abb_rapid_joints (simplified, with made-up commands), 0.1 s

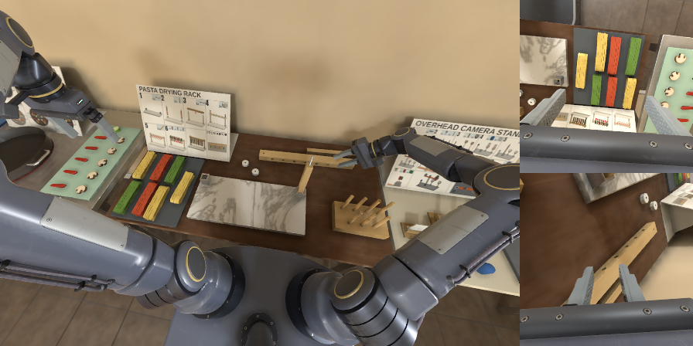R joints 37 52 30 73 3 63 1, 560 -234 116, 6 71 -70, 32 65 69, 34. L joints 23 2 -10 77 -16 90 -35, 329 500 374, 0 0 -100, 0 100 0, 110. Torso joints 530. Base. Camera 43 11 731, 55 9 -83, 16 -99 0
T_ROB_R: MoveAbsJ [37.1,52.0,29.6,73.3,2.7,63.1,0.7], v10, fine, tool0;
T_ROB_R: g_MoveTo 34.4;
T_ROB_L: MoveAbsJ [23.4,2.0,-9.9,76.5,-16.3,90.2,-34.9], v10, fine, tool0;
T_ROB_L: g_MoveTo 110.0;
Set_torso [529.8];
Set_base [0.0,0.0,0.0];

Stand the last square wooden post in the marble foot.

T_ROB_R: MoveAbsJ [33.5,55.2,25.5,66.1,5.0,65.7,15.2], v300, fine, tool0;
Set_base [0.0,0.1,0.0];
